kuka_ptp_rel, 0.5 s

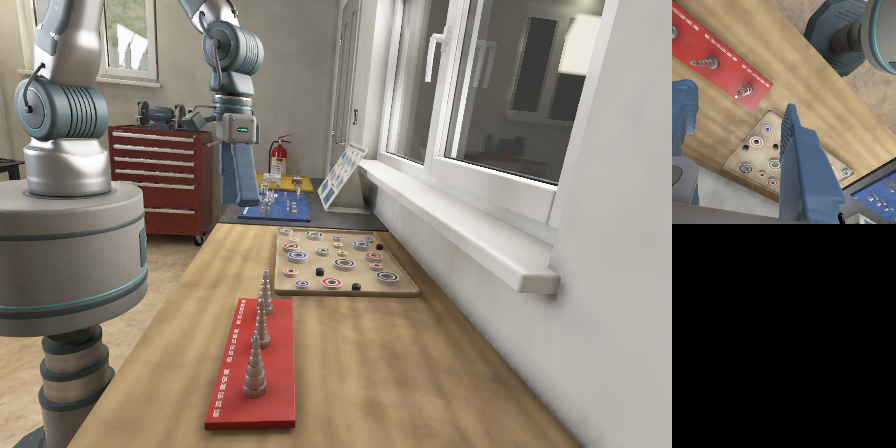R joints 52 16 122 0 42 -52, 296 -339 1006, 0 0 -100, 0 100 0, 90. Torso joints 200. Base. Camera 116 -991 1156, 51 81 -27, 86 -51 9

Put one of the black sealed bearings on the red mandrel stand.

PTP_REL {A1 -2.92, A2 1.86, A3 -1.67, A4 0.26, A5 0.10, A6 3.73}
GRIP(61.0)
